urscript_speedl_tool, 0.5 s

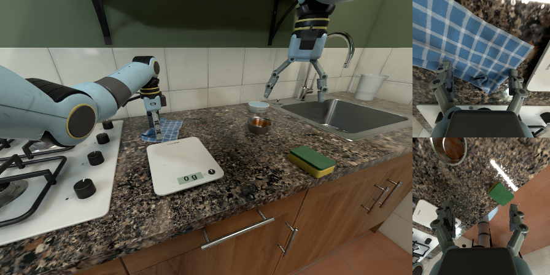R 228 119 431, 0 100 0, 91 0 -41, 104. L -188 285 557, 2 100 -3, 39 -3 -92, 104. Head 24 29. Camera 289, 0 48 88, 100 0 0

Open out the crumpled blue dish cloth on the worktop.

speedl(in_tool([0.000, 0.000, 0.000, 0.00, 0.00, 0.00]), a=5) # right
rq_move(0) # right
speedl(in_tool([0.007, 0.002, -0.095, 0.02, 0.04, -0.24]), a=5) # left
rq_move(0) # left
set_head([0.00, 0.00])
